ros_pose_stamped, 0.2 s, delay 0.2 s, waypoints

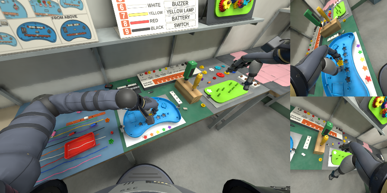R 468 -393 266, 0 0 -100, 100 0 0, 96, tips 15 -12 123, 21 106 124, 4 106 125, -13 107 122, -28 104 102. L 399 -27 80, 0 0 -100, -65 76 1, 18, tips 15 -29 125, 24 -62 126, 6 -62 125, -10 -42 61, -21 -40 55. Base. Head 0 49. Camera 128 -1 534, 66 0 -75, 0 -100 0
right_pose: {position: {x: 0.4680, y: -0.3931, z: 0.2662}, orientation: {x: -0.707, y: -0.707, z: 0.000, w: 0.000}}
right_gripper: {position: 0.0960}
right_thumb: {thumb_x: 0.0149, thumb_y: -0.0119, thumb_z: 0.1231}
right_index: {index_x: 0.0211, index_y: 0.1056, index_z: 0.1242}
right_middle: {middle_x: 0.0039, middle_y: 0.1062, middle_z: 0.1253}
right_ring: {ring_x: -0.0126, ring_y: 0.1067, ring_z: 0.1216}
right_little: {little_x: -0.0281, little_y: 0.1044, little_z: 0.1022}
left_pose: {position: {x: 0.3992, y: -0.0270, z: 0.0799}, orientation: {x: 0.344, y: -0.939, z: -0.003, w: 0.001}}
left_gripper: {position: 0.0178}
left_thumb: {thumb_x: 0.0149, thumb_y: -0.0292, thumb_z: 0.1246}
left_index: {index_x: 0.0236, index_y: -0.0615, index_z: 0.1259}
left_middle: {middle_x: 0.0063, middle_y: -0.0624, middle_z: 0.1252}
left_ring: {ring_x: -0.0096, ring_y: -0.0416, ring_z: 0.0609}
left_little: {little_x: -0.0213, little_y: -0.0401, little_z: 0.0553}
base: {forward: 0.0000, left: 0.0000, turn_left: 0.000}
head: {pan: 0.000, tilt: 0.851}

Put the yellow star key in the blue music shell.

right_pose: {position: {x: 0.4679, y: -0.3924, z: 0.2665}, orientation: {x: -0.707, y: -0.707, z: 0.000, w: 0.000}}
left_pose: {position: {x: 0.3974, y: -0.0422, z: 0.0618}, orientation: {x: 0.344, y: -0.939, z: 0.000, w: 0.001}}
left_gripper: {position: 0.0037}
left_thumb: {thumb_x: 0.0150, thumb_y: -0.0355, thumb_z: 0.1228}
left_index: {index_x: 0.0237, index_y: -0.0583, index_z: 0.1257}
left_middle: {middle_x: 0.0062, middle_y: -0.0598, middle_z: 0.1253}
left_ring: {ring_x: -0.0097, ring_y: -0.0409, ring_z: 0.0617}
left_little: {little_x: -0.0210, little_y: -0.0401, little_z: 0.0553}
head: {pan: 0.002, tilt: 0.848}
